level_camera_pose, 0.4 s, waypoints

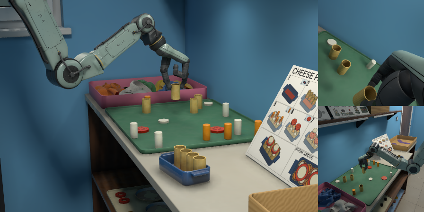R 57 362 1895, 0 100 1, 99 0 17, 16, tips 20 30 148, 20 78 150, 8 53 77, -13 51 68. Base. Camera 501, 0 23 97, 100 2 0
R514590724500600501599500517016t500500500i500500500m500500500r500500500 B500500500

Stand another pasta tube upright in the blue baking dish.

R512591683500600500599500489001t501511497i501489497
